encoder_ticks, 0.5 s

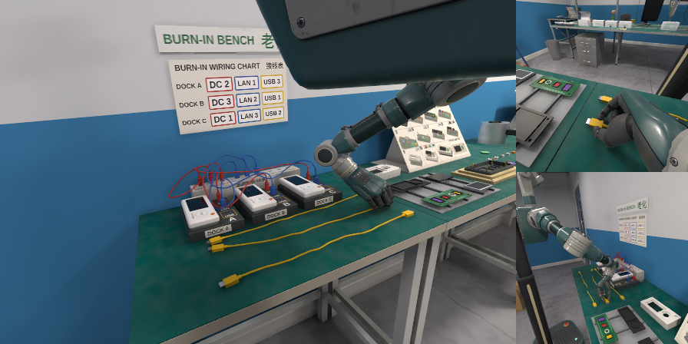R joints 14 67 -51 87 64 -105 -131, 222 -495 15, -19 -54 -82, -95 33 0, 4, tips 16 33 124, 16 60 126, 6 44 73, -10 40 65, -21 39 59. Torso joints 775. Base. Camera -6 211 345, 70 -64 -31, -69 -72 -7
2206,2807,1468,3035,2781,850,560,4,16,33,124,16,60,126,6,44,73,-10,40,65,-21,39,59,775,0,0,2048

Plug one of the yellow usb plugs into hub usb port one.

2079,2999,1496,3246,2972,951,722,0,17,46,120,17,48,122,6,44,67,-10,40,59,-20,39,55,775,0,0,2048
